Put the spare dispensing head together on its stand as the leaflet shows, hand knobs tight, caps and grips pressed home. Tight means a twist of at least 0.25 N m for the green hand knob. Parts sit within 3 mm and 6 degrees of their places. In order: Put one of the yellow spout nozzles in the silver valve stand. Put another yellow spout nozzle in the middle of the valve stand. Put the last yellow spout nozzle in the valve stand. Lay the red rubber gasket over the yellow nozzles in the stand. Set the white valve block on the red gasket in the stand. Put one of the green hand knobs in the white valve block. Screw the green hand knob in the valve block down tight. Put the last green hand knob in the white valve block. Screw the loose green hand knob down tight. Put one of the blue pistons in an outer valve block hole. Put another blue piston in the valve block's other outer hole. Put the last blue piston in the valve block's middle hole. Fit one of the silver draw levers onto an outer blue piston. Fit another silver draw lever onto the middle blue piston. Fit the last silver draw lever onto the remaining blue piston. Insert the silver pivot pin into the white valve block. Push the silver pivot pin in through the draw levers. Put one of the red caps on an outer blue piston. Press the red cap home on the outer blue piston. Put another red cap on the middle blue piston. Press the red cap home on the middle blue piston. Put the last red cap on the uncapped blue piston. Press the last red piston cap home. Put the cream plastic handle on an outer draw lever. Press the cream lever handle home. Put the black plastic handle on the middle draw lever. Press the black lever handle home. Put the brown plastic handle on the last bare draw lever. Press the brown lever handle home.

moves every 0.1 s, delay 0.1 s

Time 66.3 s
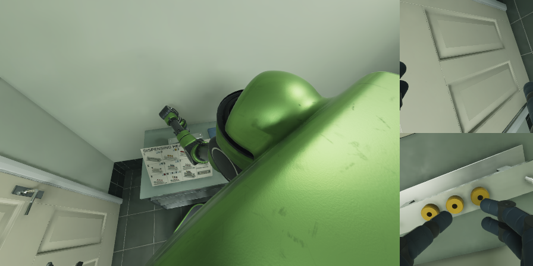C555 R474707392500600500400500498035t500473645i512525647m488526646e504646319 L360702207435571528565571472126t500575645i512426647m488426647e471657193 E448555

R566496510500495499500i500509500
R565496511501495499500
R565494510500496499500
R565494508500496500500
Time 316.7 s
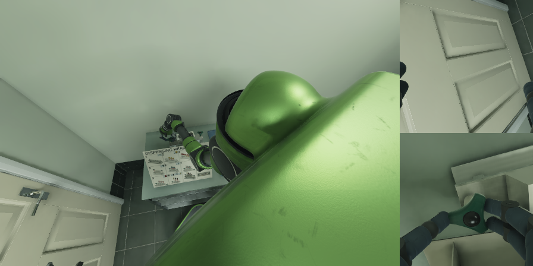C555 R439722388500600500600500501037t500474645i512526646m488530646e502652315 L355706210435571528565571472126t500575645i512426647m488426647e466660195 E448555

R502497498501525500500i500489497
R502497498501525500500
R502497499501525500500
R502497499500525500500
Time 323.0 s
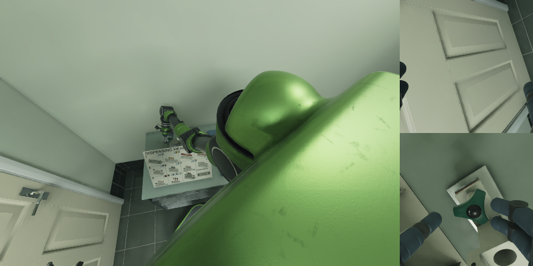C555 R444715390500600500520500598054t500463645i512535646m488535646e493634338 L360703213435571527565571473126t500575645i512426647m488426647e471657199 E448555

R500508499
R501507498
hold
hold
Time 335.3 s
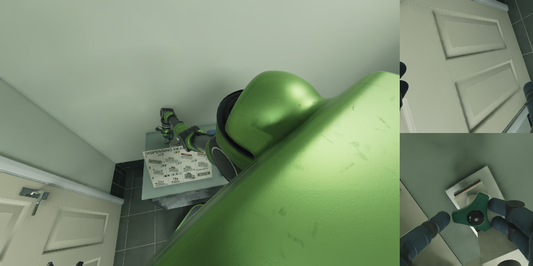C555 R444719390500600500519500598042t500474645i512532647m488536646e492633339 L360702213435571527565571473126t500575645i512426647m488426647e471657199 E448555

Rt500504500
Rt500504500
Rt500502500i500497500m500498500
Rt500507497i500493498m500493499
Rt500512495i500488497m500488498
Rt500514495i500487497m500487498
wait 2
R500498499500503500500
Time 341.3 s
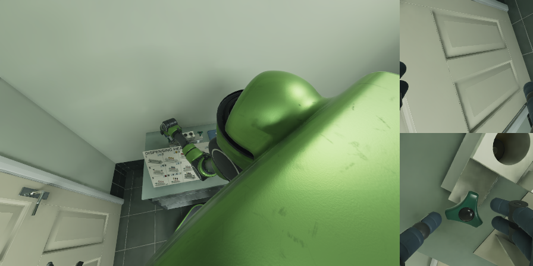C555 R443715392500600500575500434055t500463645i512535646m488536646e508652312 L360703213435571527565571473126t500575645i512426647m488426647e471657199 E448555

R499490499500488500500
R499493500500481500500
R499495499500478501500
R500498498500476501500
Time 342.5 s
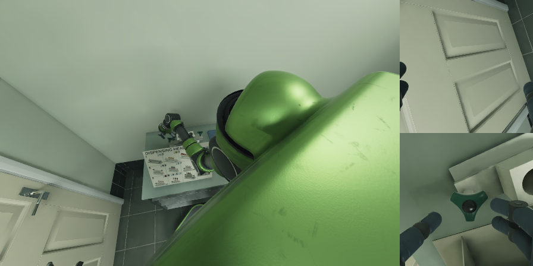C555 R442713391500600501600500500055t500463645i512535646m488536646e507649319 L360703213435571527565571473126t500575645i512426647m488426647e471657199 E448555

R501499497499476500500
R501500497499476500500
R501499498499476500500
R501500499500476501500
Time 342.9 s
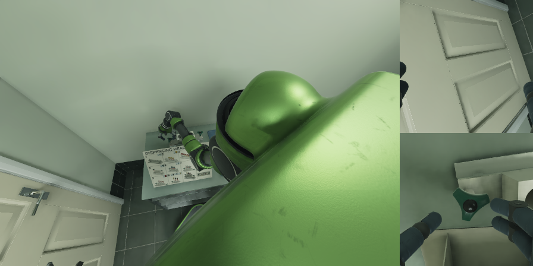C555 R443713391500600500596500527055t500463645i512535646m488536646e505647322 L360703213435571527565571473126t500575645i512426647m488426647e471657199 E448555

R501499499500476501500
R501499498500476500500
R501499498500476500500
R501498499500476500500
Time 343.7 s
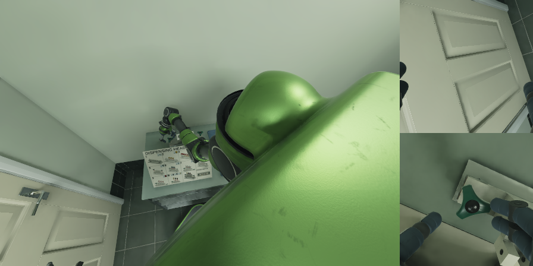C555 R443713390499600500568500573055t500463645i512535646m488536646e500642330 L360703213435571527565571473126t500575645i512426647m488426647e471657199 E448555

R501499499500476500500
R501499499500475500500
R502498498500475499500
R502499498500476499500
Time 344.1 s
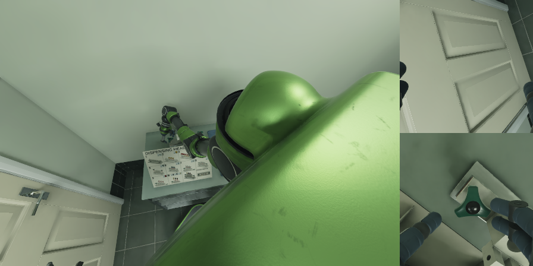C555 R443713390499600500545500589055t500463645i512535646m488536646e497639334 L360703213435571527565571473126t500575645i512426647m488426647e471657199 E448555

R502501498500477499500
R501504499500481500500
R501506499500485500500
R501508499500491500500
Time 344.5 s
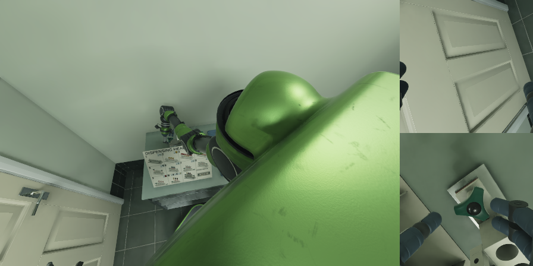C555 R444714390500600500523500597055t500463645i512535646m488536646e494635337 L360703213435571527565571473126t500575645i512426647m488426647e471657199 E448555

R501509499
R501510499
R500509500
R501506499
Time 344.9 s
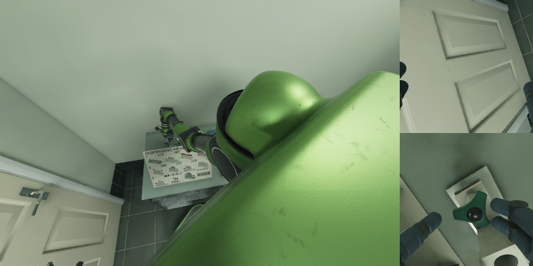C555 R444717390500600500519500598055t500463645i512535646m488536646e492633339 L360702213435571527565571473126t500575645i512426647m488426647e471657199 E448555

R501503499
hold
Rt500504500i500496500m500496500
Rt500505500m500495500
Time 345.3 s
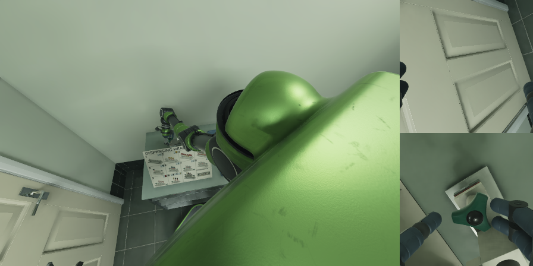C555 R444718390500600500519500598054t500464645i512534646m488535646e492633339 L360703213435571527565571473126t500575645i512426647m488426647e471657199 E448555

Rt500505500i500496500
Rt500505500i500496500m500501500
Rt500505500i500496500
Rt500505500i500496500
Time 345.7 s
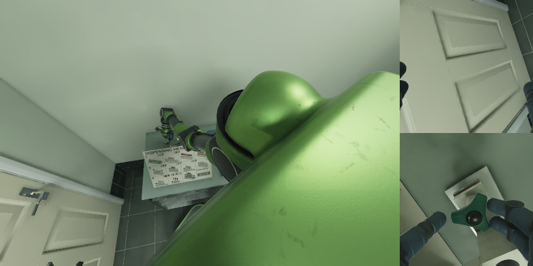C555 R444718390500600500519500598045t500470645i512530646m488535646e492633339 L360702213435571527565571473126t500575645i512426647m488426647e471657199 E448555

Rt500505500i500501500
Rt500505500
Rt500505500i500501500
Rt500505500
Rt500502499i500498500m500498500
Rt500507497i500493499m500493499
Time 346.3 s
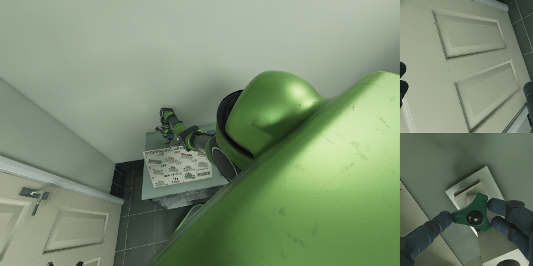C555 R444718390500600500519500598038t500477645i512531646m488535646e492633339 L360703213435571527565571473126t500575645i512426647m488426647e471657199 E448555

Rt500512495i500488497m500488498
Rt500514495i500487497m500488498
Rm500488498
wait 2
R500499499500503500500
R500499499500506500500
R500499499500513500500
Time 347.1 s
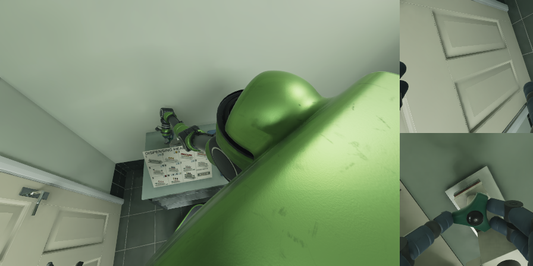C555 R444718390500600500522500598037t500477645i512530646m488534646e492633339 L360702213435571527565571473126t500575645i512426647m488426647e471657199 E448555

R500499499500519500500
R500499499500523501500
R500499499500525501500
R500499499500525501500
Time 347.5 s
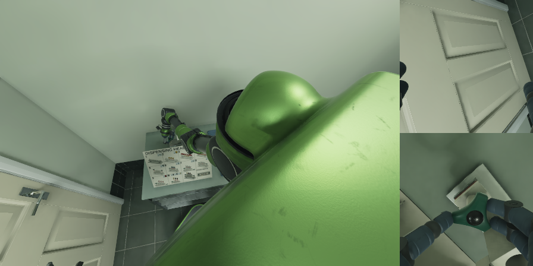C555 R443718390500600500543500590037t500477645i512530646m488534646e495637336 L360703213435571527565571473126t500575645i512426647m488426647e471657199 E448555

R500499499500525500500
R501499499500525500500
R501499500500525500500
R501499500500526500500
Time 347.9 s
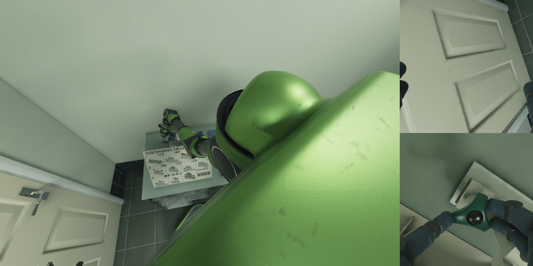C555 R443718390500600500566500575037t500477645i512529646m488533646e499641332 L360703213435571527565571473126t500575645i512426647m488426647e471657199 E448555

R502500500500526500500
R502499499500526500500
R502500499500526500500
R502500499500525500500
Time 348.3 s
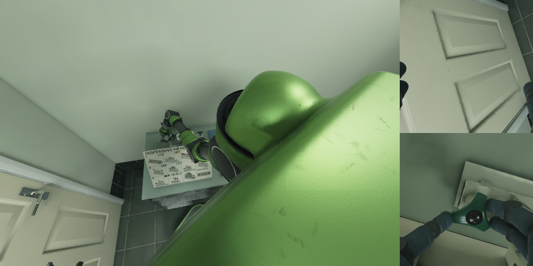C555 R443718391500600500585500553037t500477645i512529646m488533646e502644328 L360703213435571527565571473126t500575645i512426647m488426647e472657199 E448555

R502500499500525500500
R502500499500525500500
R503500499500526500500
R503499498500526500500
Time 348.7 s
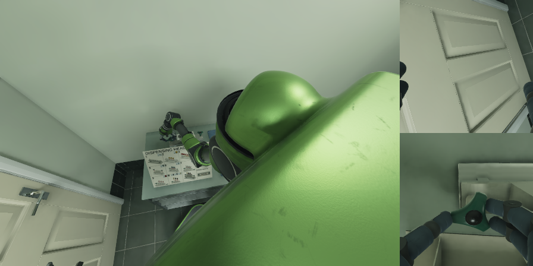C555 R442718391500600500596500527037t500476645i512528646m488533646e504647323 L360703212435571527565571473126t500575645i512426647m488426647e472656199 E448555

R503499498500526500500 L501499499
R503499498500525500500
R503499498500525500500
R503499498500525500500i500491498m500491498
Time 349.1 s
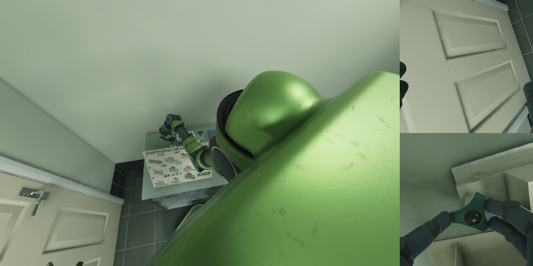C555 R439721388500600500600500498037t500475645i512528646m488532646e502652315 L355706210435571528565571472126t500575645i512426647m488426647e466660195 E448555

R502499498500526499500
R503499498501526499500
R503499498501526499500
R504499497500525500500
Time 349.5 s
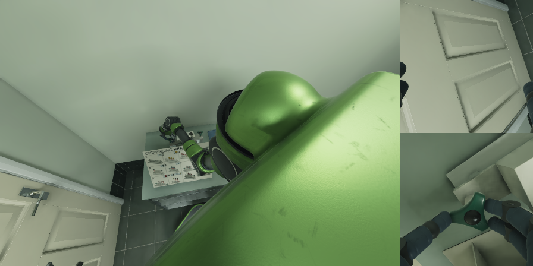C555 R439721389500600500595500469037t500475645i512527646m488531646e503654311 L355705210435571528565571472126t500575645i512426647m488426647e466660195 E448555

R504499497500525500500
R503499497500525500500
R503499497500525499500
R503500497500520499500i500493498m500493499
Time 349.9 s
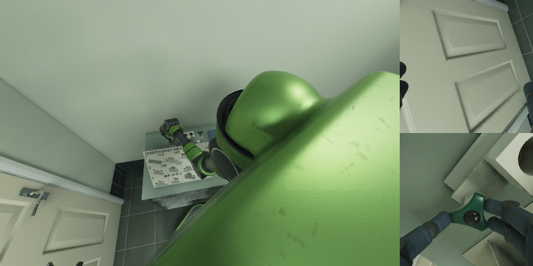C555 R439721389499600500583501444037t500474645i512527646m488531646e504655309 L355705210435571528565571472126t500575645i512426647m488426647e466659195 E448555

R502500496500515499500
hold
hold
hold
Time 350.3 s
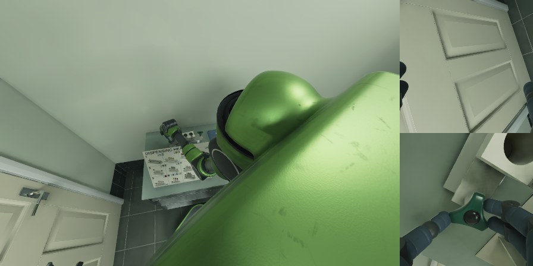C555 R439721389500600501575501434037t500475645i512527646m488531646e503655308 L355705210435571528565571472126t500575645i512426647m488426647e466660195 E448555

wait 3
Rt500511497i500496499m500495499
Rt500503500i500499500m500499500
Rt500499500i500501500m500501500
R502500496t500498500i500503500m500503500
Rt500498499i500504500m500504500
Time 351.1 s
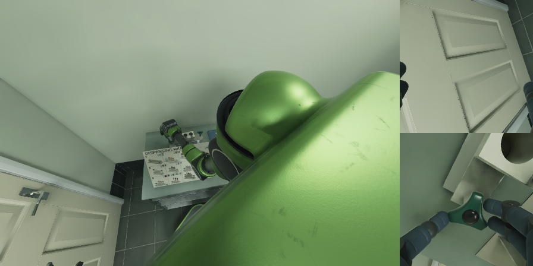C555 R442718392500600500575500434042t500471646i512528646m488532646e508652312 L360702212435571527565571473126t500575645i512426647m488426647e471656199 E448555

Rt500495499i500506500m500506500
Rt500493499i500506500m500504500
R501499500500500500500t500492500m500501500
Rt500496500
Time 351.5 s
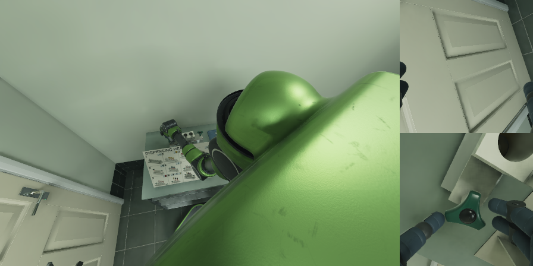C555 R442719392500600500575500434054t500464645i512534646m488537646e508652312 L360702213435571527565571473126t500575645i512426647m488426647e471657199 E448555

Rt500499501
Ri500501501
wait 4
R501500499
hold
hold
R502496500
R502491501
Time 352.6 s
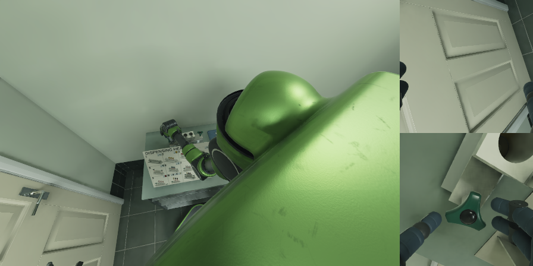C555 R443719392500600500575500434056t500463646i512535647m488536646e508652312 L360702213435571527565571473126t500575645i512426647m488426647e471657199 E448555

R502488501
R501487501500499500500
R501488500500494500500
R500489500500488500500
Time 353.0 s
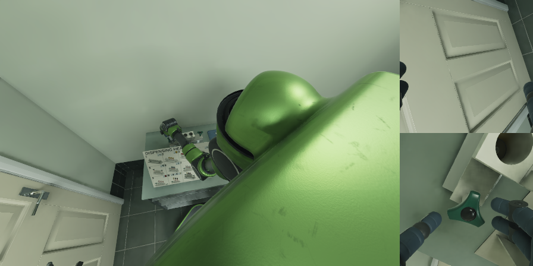C555 R443715393500600500576500435056t500463646i512535647m488536646e508652312 L360702213435571527565571473126t500575645i512426647m488426647e471657199 E448555

R500493500500482500500
R500496500500478500500
R500499499500476500500
R500499499500476500500
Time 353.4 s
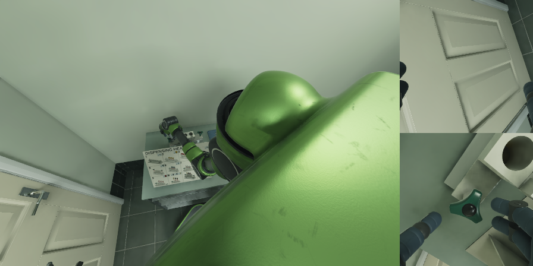C555 R443713393500600500587500451056t500463646i512535647m488536646e508651314 L360702213435571527565571473126t500575645i512426647m488426647e471657199 E448555

R500500499500476500500
R499499499500476500500
R499500498500476501500
R500500498499476501500
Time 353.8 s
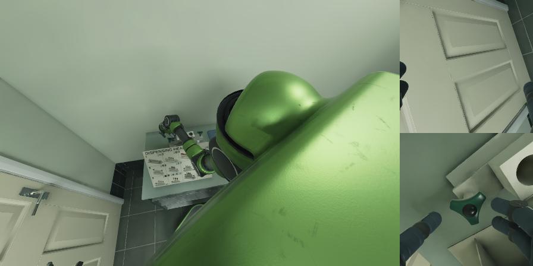C555 R442713393501600501597500476056t500463646i512535647m488536646e507650317 L360702213435571527565571473126t500575645i512426647m488426647e471657199 E448555

R501500498499476500500
R501499499500476500500
R501499498500476500500
R501499498500476500500
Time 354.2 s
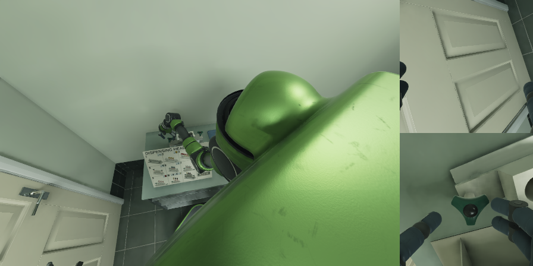C555 R442714392500600500600500503056t500463646i512535647m488536646e506649320 L360702213435571527565571473126t500575645i512426647m488426647e471657199 E448555

R501498498500476500500
R501499498500476500500
R501499498499476500500
R501498498499476500500
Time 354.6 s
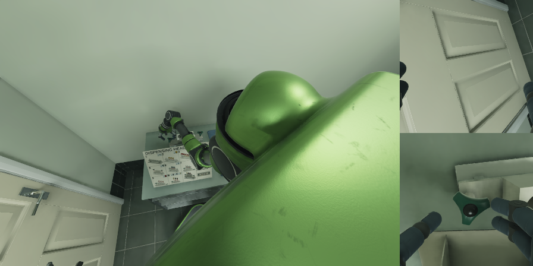C555 R442713392500600501595500530056t500463646i512535647m488536646e504646324 L360702213435571527565571473126t500575645i512426647m488426647e471657199 E448555

R501499498499476500500
R501498498500476500500
R502499498500476500500
R502499498500476500500
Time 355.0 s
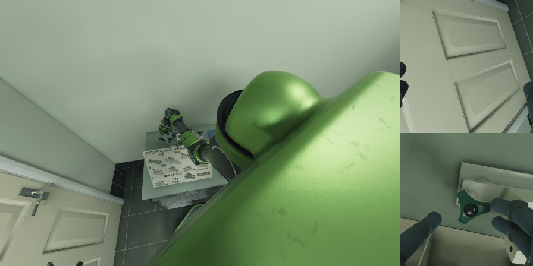C555 R443713391500600500583500555056t500463646i512535647m488536646e502644328 L360702213435571527565571473126t500575645i512426647m488426647e471657199 E448555

R502499498500476500500
R502499499500476500500
R502499499500476500500
R501499499499476500500
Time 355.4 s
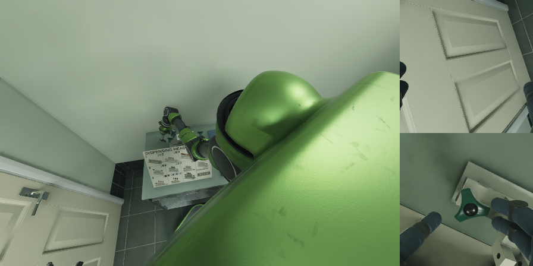C555 R443713391500600500565500576056t500463646i512535647m488536646e499641332 L360702213435571527565571473126t500575645i512426647m488426647e471657199 E448555

R501499499499476500500
R501499499500476500500
R501500498500476500500
R501501498500476500500
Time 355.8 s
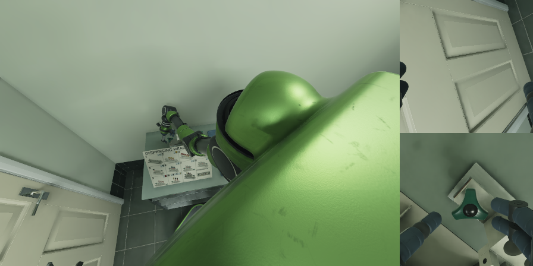C555 R443713391500600500543500590056t500463646i512535647m488536646e496637336 L360702213435571527565571473126t500575645i512426647m488426647e471657199 E448555

R502505499500480499500
R502507500500485499500
R502509499500491500500
R501509499
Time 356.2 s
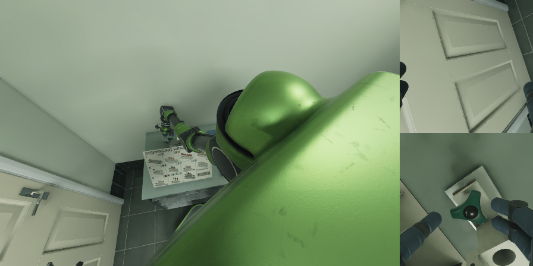C555 R444715391500600500522500598056t500463646i512535647m488536646e492633339 L360702213435571527565571473126t500575645i512426647m488426647e471657199 E448555

R501509498
R501508499
R501506499
Re498499502
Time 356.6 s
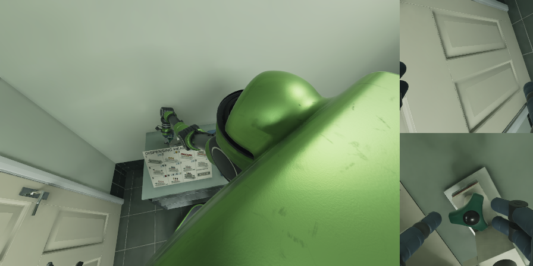C555 R444719391500600500519500598056t500463646i512535647m488536646e492632341 L360702213435571527565571473126t500575645i512426647m488426647e471657199 E448555

hold
Rt500505500i500495500m500496501
hold
Rt500505500i500495500m500495501
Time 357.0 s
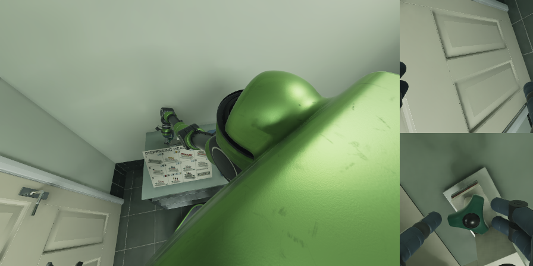C555 R444719391500600500520500598052t500465646i512534647m488535647e492632341 L360702213435571527565571473126t500575645i512426647m488426647e471657199 E448555

Rt500506500i500494500m500495500
Rt500506500i500494500m500494500
Rt500506500i500494500m500498500
Rt500503500i500494500
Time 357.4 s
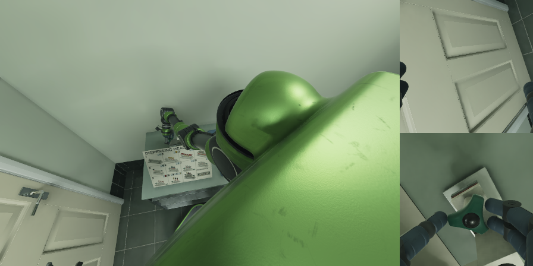C555 R444719391500600500520500598040t500471646i512527647m488530647e492632341 L360702213435571527565571473126t500575645i512426647m488426647e471657199 E448555

Rt500502499i500498499m500497499
Rt500508497i500495498m500493498
Rt500514496i500490497m500488497
Rt500517495i500487497m500486497
Rt500516495i500488497m500486497
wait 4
R500497499
hold
hold
R500498499500503500500
R500498499500506500500
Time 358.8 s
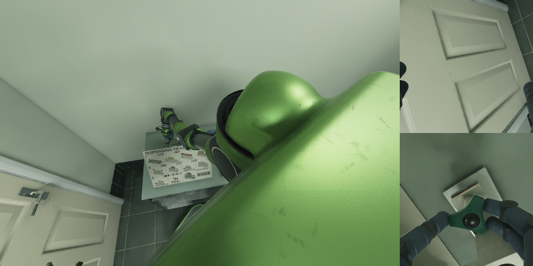C555 R444719391500600500520500598037t500473645i512525647m488529647e492632340 L360702213435571527565571473126t500575645i512426647m488426647e471657199 E448555

R500498499500512500500
R500497499500518500500
R499497499500522500500
R499497499500524500500
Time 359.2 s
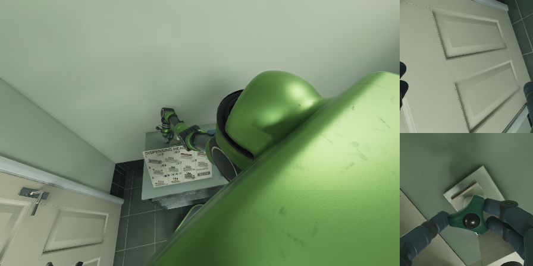C555 R443719391500600500533500594037t500473645i512525647m488529647e494635338 L360702213435571527565571473126t500575645i512426647m488426647e471657199 E448555

R499497500500524500500
R500497500500524501500
R499497500500524501500
R499497499500524501500
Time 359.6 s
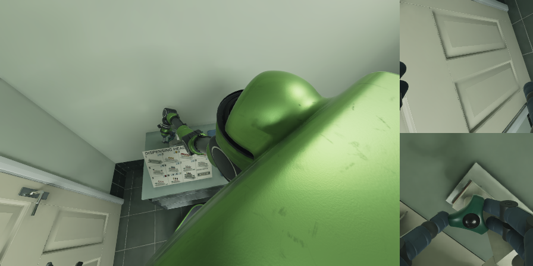C555 R443719391500600500557500582037t500473645i512525647m488529647e497639334 L360702212435571527565571473126t500575645i512426647m488426647e471656199 E448555

R500497499500524500500
R500497499500524500500
R500497500500524500500
R500498500501524500500
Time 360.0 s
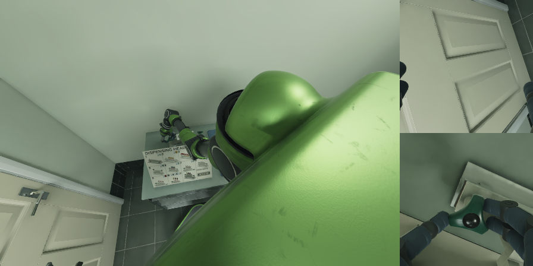C555 R443719391500600500577500564037t500473645i512525647m488529647e500642330 L360702213435571527565571473126t500575645i512426647m488426647e471656199 E448555

R500497500501524501500
R500497500501524501500
R500497500500519501500
R501497500500514500500
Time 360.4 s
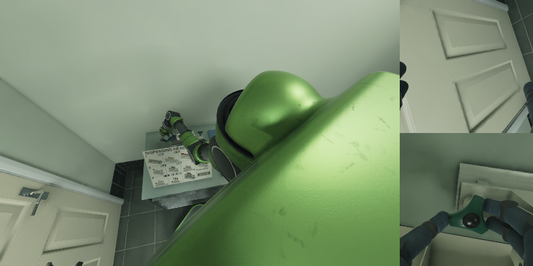C555 R443719392500600500591500541037t500473645i512525647m488529647e503645326 L360702213435571527565571473126t500575645i512426647m488426647e471657199 E448555

hold
R501497499
hold
hold
